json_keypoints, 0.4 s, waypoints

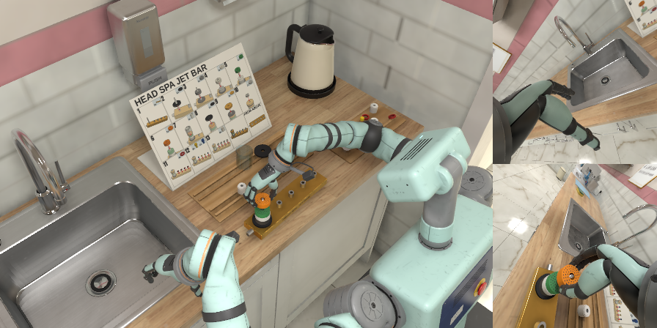R 477 121 118, -1 0 -100, 39 92 0, 34, tips 13 15 105, 20 61 106, 6 61 105. L 356 479 272, 0 1 -100, -91 -42 -1, 81, tips 13 10 103, 18 -89 104, 3 -90 105. Base. Camera -89 690 1118, 50 -46 -73, -68 -73 -1
{"right": {"points": [477.8, 121.6, 238.1, 466.5, 96.7, 118.2, 487.7, 145.9, 117.9], "thumb": [12.9, 14.6, 104.5], "index": [19.9, 61.1, 105.8], "middle": [5.6, 60.5, 105.4]}, "left": {"points": [355.3, 477.9, 392.0, 310.2, 457.6, 271.7, 401.5, 499.7, 272.4], "thumb": [12.7, 10.3, 103.3], "index": [17.8, -89.0, 104.3], "middle": [3.4, -89.5, 105.2]}, "base": [0.0, 0.0, 0.000]}

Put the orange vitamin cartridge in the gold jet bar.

{"right": {"points": [479.3, 121.4, 212.8, 470.9, 103.2, 92.9, 486.2, 138.9, 92.7], "thumb": [14.0, 31.9, 101.4], "index": [18.8, 52.0, 104.1], "middle": [5.4, 52.3, 103.2]}, "left": {"points": [355.5, 477.7, 392.0, 310.4, 457.4, 271.6, 401.7, 499.6, 272.3]}, "base": [-0.2, 0.0, 0.000]}
